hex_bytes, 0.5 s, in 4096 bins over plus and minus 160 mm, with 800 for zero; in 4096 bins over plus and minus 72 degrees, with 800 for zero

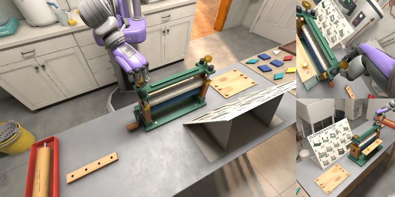R -52 312 349, 0 100 0, 79 0 -61, 24, tips 14 26 122, 24 65 123, 5 66 123, -8 28 66, -17 31 57. Base. Camera 586, -6 76 65, 100 7 0

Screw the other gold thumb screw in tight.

7FC8008028017FFA58E807F57EB80C80480380080380D8008017FF7E8800800800800800800
